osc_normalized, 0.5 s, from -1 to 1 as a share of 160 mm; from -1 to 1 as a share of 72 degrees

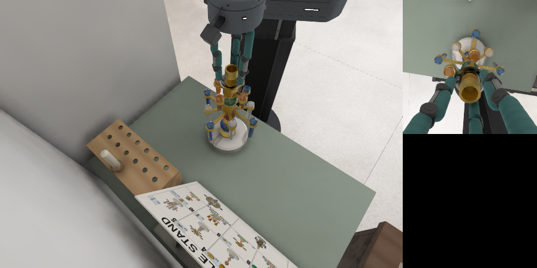R 395 -74 310, 0 0 -100, 39 -92 0, 45. Base. Camera 792 -32 706, -48 -17 -86, -21 97 -7

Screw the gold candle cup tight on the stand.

[-0.002, 0.000, 0.002, -0.001, 0.001, 0.728, 0.29, 0.000, 0.000, 0.000]
